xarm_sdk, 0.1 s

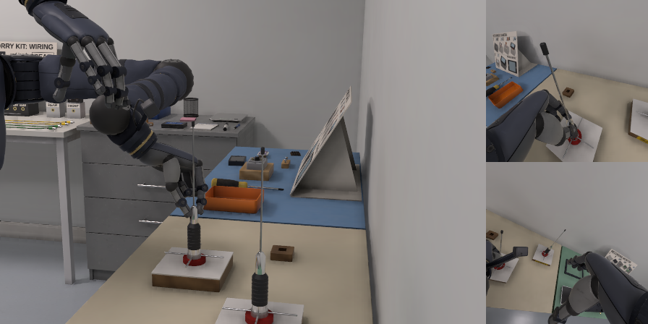R 509 -60 349, 0 0 -100, 100 0 0, 96, tips 15 -12 123, 21 106 124, 4 106 125, -13 107 122, -28 104 102. L 561 140 129, 40 -17 -90, -40 -92 0, 2, tips 15 -34 124, 16 -58 125, 6 -43 72, -10 -40 64, -21 -39 58. Camera 1081 -709 450, -43 87 -23, 89 45 1
right.set_servo_cartesian([509.2, -60.4, 348.5, -179.9, 0.0, 89.9])
right.set_gripper_position(850)
right.move_thumb(15.0, -11.9, 123.1)
right.move_index(21.1, 105.6, 124.2)
right.move_middle(3.9, 106.2, 125.3)
right.move_ring(-12.5, 106.7, 121.6)
right.move_little(-28.2, 104.4, 102.2)
left.set_servo_cartesian([560.6, 139.9, 129.2, -179.8, -25.7, -23.6])
left.set_gripper_position(15)
left.move_thumb(15.2, -34.1, 124.3)
left.move_index(16.3, -58.3, 125.5)
left.move_middle(6.3, -43.3, 71.9)
left.move_ring(-10.1, -40.3, 63.6)
left.move_little(-21.3, -38.8, 57.9)

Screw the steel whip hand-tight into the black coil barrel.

right.set_servo_cartesian([508.9, -60.6, 348.6, -180.0, 0.0, 89.9])
left.set_servo_cartesian([560.7, 140.9, 129.0, -180.3, -25.8, -31.3])
left.set_gripper_position(0)
left.move_thumb(17.1, -51.5, 118.6)
left.move_index(19.3, -41.3, 119.5)
left.move_middle(6.3, -43.3, 68.9)
left.move_ring(-10.2, -40.3, 60.6)
left.move_little(-20.3, -39.9, 54.9)
